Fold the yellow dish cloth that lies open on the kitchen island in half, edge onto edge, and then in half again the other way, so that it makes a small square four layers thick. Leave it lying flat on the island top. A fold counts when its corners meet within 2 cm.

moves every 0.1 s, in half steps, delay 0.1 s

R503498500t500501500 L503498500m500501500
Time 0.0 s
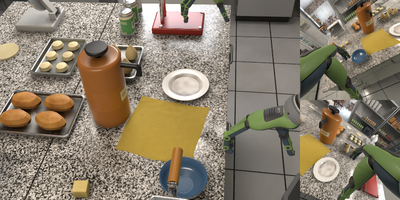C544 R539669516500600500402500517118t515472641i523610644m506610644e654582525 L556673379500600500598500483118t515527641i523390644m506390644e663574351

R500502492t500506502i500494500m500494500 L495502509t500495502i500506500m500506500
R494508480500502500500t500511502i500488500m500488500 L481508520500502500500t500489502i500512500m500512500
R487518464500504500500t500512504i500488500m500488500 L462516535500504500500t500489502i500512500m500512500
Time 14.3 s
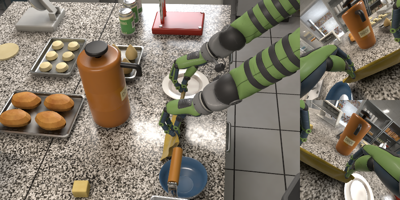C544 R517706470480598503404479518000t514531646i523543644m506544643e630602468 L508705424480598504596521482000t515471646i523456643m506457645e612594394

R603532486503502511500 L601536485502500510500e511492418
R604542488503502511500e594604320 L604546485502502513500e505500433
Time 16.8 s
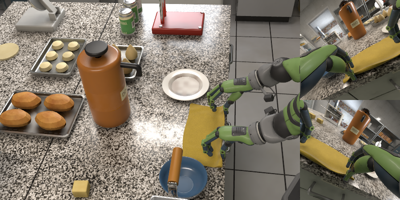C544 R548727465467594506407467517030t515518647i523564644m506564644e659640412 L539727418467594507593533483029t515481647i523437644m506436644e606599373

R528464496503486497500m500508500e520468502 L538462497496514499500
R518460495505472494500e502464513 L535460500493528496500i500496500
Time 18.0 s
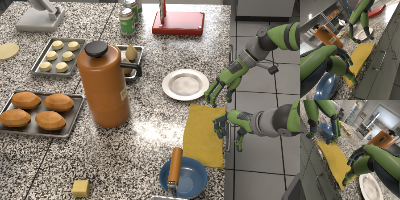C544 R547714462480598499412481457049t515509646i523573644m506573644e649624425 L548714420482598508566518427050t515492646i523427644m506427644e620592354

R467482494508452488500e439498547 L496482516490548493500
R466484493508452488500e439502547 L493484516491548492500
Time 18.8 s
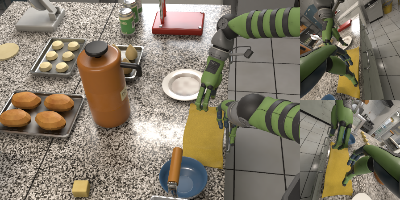C544 R535711459493600500446497416049t515509646i523573644m506573644e630626440 L546711425493600502520504402050t515492646i523427644m506427644e609618331

R467498491507452490500 L480498525488550492500
R471498493507454490500 L478498523488546492500
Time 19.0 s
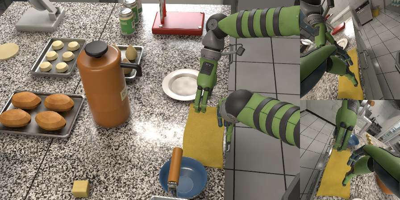C544 R532711458496600502458501409049t515509646i523573644m506573644e626628444 L544711426496600500506500400050t515492646i523427644m506427644e605624332

R479498494505460491500 L479498519490540493500
R486498495504468493500 L484498515493530496500
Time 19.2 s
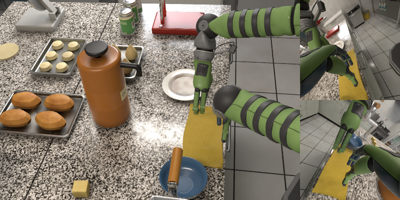C544 R530711457499600504470503405049t515509646i523573644m506573644e621631448 L542711428498600497492497400050t515492646i523427644m506427644e600629335

R493498496 L490498510496518496500
hold
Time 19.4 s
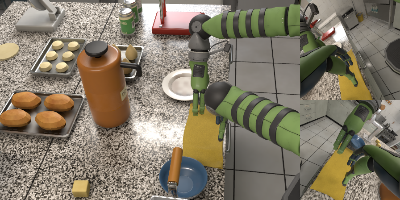C544 R528711457501600505479505402049t515509646i523573644m506573644e618633452 L541711429499600495484495401050t515492646i523427644m506427644e597632338

hold
hold
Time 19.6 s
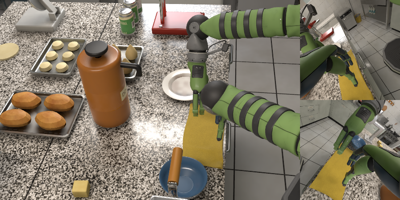C544 R528711457501600505481505402049t515509646i523573644m506573644e617634453 L541711429499600495482495402050t515492646i523427644m506427644e595633339

hold
R496510480e496522493 L505512521
R491528456 L507528542
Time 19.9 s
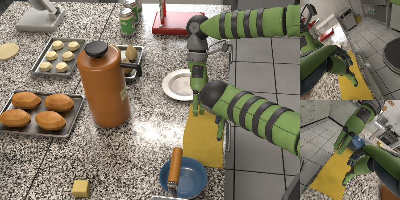C544 R528711457501600505481505402049t515509646i523573644m506573644e617634453 L541711429500600495482495402050t515492646i523427644m506427644e595633340

R486556435 L509556561
R486578433 L508576565
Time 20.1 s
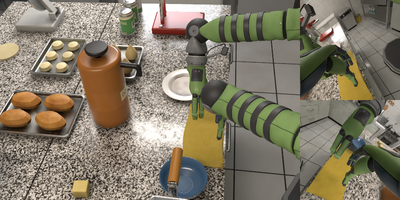C544 R527714453501600505481505402049t515509646i523573644m506573644e617636452 L541714433500600495482495402050t515492646i523427644m506427644e594634341

R490582447 L506582552
R493574466 L505574535
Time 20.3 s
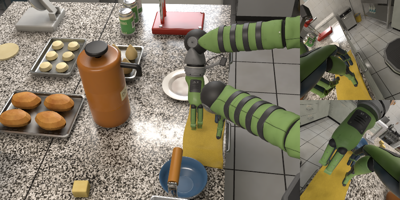C544 R526720447501600505481505402049t515509646i523573644m506573644e616640451 L542720438500600495482495402050t515492646i523427644m506427644e592637345

R498554485 L503556517
R500536494 L503538508
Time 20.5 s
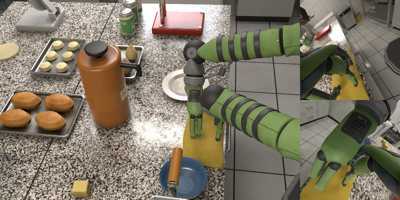C544 R525726444501600505481505402049t515509646i523573644m506573644e615644450 L542726440500600495482495402050t515492646i523427644m506427644e589640347

R503522500 L503520503
hold
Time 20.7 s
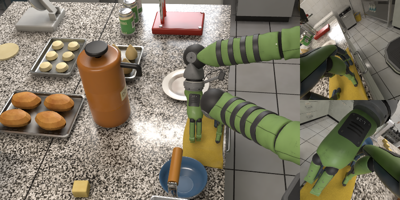C544 R525729444501600505481505402049t515509646i523573644m506573644e615646450 L542729441500600495482495402050t515492646i523427643m506427644e589642348

hold
hold
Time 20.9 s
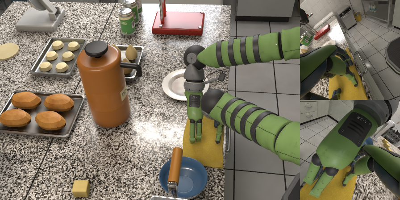C544 R525730444501600505481505402049t515509646i523573643m506573643e615647450 L542730441499600495482495402049t515492646i523428643m506427643e588642348

Rt500505500i500496500m500496500 Lt500495500i500504500m500504500
hold
Rt500505500m500496500 Lm500504500
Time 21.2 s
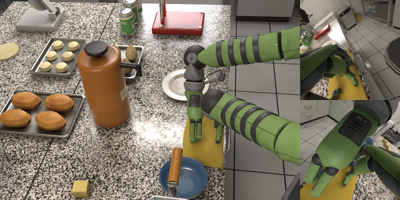C544 R525730444501600504481504402047t515510646i523572643m506572643e615647450 L542730441500600495482495402049t515492646i523428643m506428643e588642348

Rt500505500i500497500m500496500 Lt500495501i500503501m500504501
Rt500505500i500497500m500496500 L503504500t500495501i500503501m500504501
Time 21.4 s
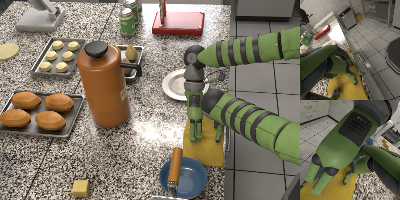C544 R525730444501600505481505402040t515513646i523569643m506569643e615647450 L542730441499600495482495402042t515488646i523431643m506431643e588642348

Rt500505500i500497501m500496501 Lt500495500i500503500m500504500
Rt500505500i500497501m500496501 Li500504500m500505500
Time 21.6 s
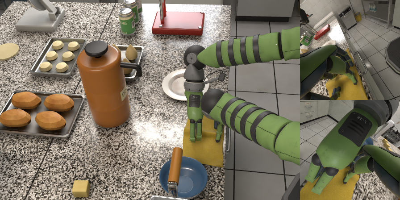C544 R525730444501600505481505402036t515516646i523567643m506567643e615647450 L542729441499600495482495402038t515487647i523433644m506434644e588642348

Rt500505500i500497501m500495500 Lt500496500i500504500m500505500
Rt500505500i500496500m500495500 Lt500495500m500505500
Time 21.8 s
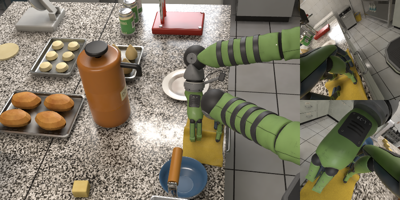C544 R525730444501600505481505402031t515518647i523565644m506564644e615647450 L542730441499600495482495402034t515485646i523435643m506436643e588642348

Rt500505500i500495500m500495500 Lt500495500i500504500m500505500
Rt500505500i500495500m500495500 Lt500495500i500504500m500505500
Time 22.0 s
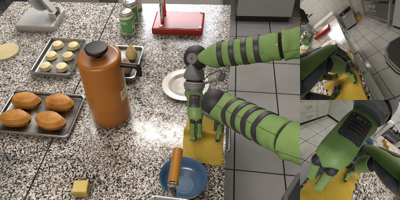C544 R525730444501600505481505402026t515521647i523563644m506561644e615647450 L542730441499600495482495402030t515484646i523438643m506439644e588642348

Rt500505500i500496500m500495500 Lt500495500m500505500
Rt500505500i500495500m500495500 Lt500495500i500504500m500505500
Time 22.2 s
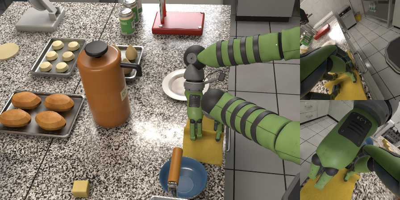C544 R525730444501600505481505402021t515522647i523560644m506558644e615647450 L542730441499600494482494402025t515481647i523440643m506442644e588642348

Rt500505500i500495500m500495500 Lt500495500i500504500m500505500
Rt500505500m500495500 Lt500495500m500505500
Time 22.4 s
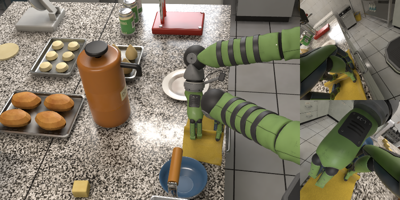C544 R525730444501600505481505402017t515524646i523557644m506555644e615647450 L542730441499600494482494402021t514480647i523442643m506445644e588642348

Rt500505500i500495500m500495500 Lt501495500i500504500m500505500
Rt501505500i500495500m500495500 Lt501495500i500504501m500505500
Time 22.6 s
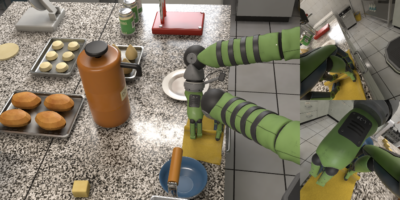C544 R525730444501600505481505402013t514525646i523554644m506552644e615647450 L542730441499600494482494402017t514479646i523445643m506448644e588642348

Rt501505500i500495500m500495500 Lt501495500m500505500
Rt501505500i500495500m500495500 Lt500495500i500505500m500505500
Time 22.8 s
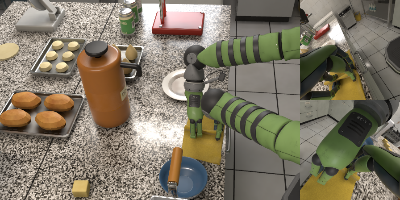C544 R525730444501600505481505402009t514526646i523551644m506549644e615647450 L542730441499600494482494402013t514477646i523447644m506451644e588642348

Rt500505500i500495500m500494500 Lt500495500i500506500m500505500
Rt501500500i500495500m500494499 Lt500495500m500505500
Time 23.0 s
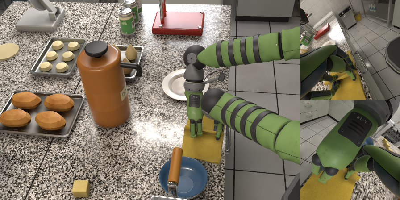C544 R525730444501600505481505402005t515527646i523548644m506547644e615647450 L542729441499600494482494402009t515475646i523449644m506454644e588642348

Ri500494500 Lt501500500i500505500
Rt500501500i500496500m499498499 Li500506499
